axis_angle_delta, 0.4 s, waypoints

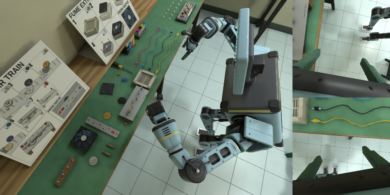R 483 -288 941, 34 6 -94, 17 -99 0, 110. L 519 241 932, -4 -26 -97, -98 17 0, 110. Base. Camera 464 642 1892, 15 -46 -88, -95 -31 0

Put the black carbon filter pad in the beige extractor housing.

right position: 0.0 0.1 0.0; rotation: -0.15 -0.97 -0.21 0.2
left position: 0.1 0.1 -0.1
base: 6.5 6.8 0.5
